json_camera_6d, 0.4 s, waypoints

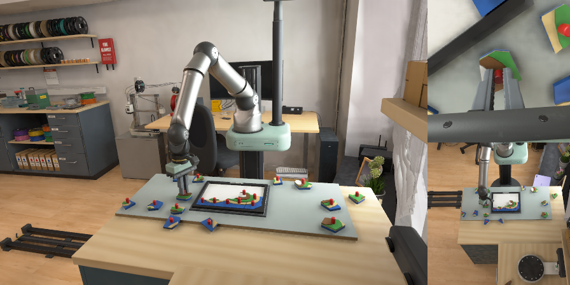R -114 182 1052, 6 95 32, -68 27 -68, 10. Base. Camera 544, -6 -95 -31
{"arm": {"position": [-0.114, 0.182, 1.052], "rotation": [0.732, 0.170, -0.660, -0.678, 0.274, -0.682], "gripper": 0.010}, "base": [0.000, 0.000, 0.000]}

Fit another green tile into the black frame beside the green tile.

{"arm": {"position": [-0.095, 0.141, 1.036], "rotation": [0.641, 0.202, -0.740, -0.765, 0.248, -0.594], "gripper": 0.000}, "base": [0.000, 0.000, 0.000]}
